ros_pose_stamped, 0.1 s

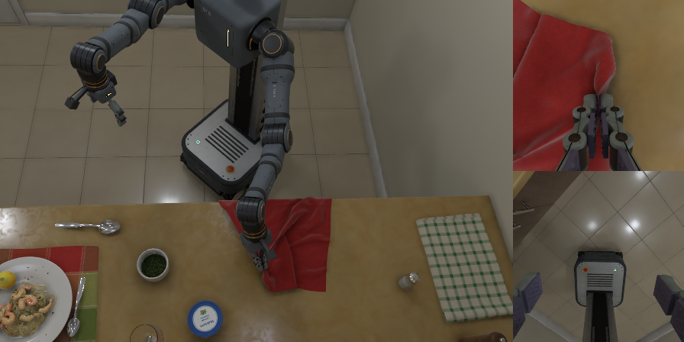R 607 27 231, 0 0 -100, 0 -100 0, 106. L 588 629 31, 16 42 -89, 95 -32 2, 2. Camera 918 759 1295, -39 -24 -89, -66 75 8
right_pose: {position: {x: 0.6067, y: 0.0272, z: 0.2312}, orientation: {x: 1.000, y: 0.000, z: -0.001, w: 0.001}}
right_gripper: {position: 0.1060}
left_pose: {position: {x: 0.5882, y: 0.6295, z: 0.0312}, orientation: {x: -0.788, y: -0.571, z: -0.192, w: 0.128}}
left_gripper: {position: 0.0021}

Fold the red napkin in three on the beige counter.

left_pose: {position: {x: 0.5880, y: 0.6297, z: 0.0356}, orientation: {x: -0.788, y: -0.571, z: -0.192, w: 0.128}}
left_gripper: {position: 0.0048}
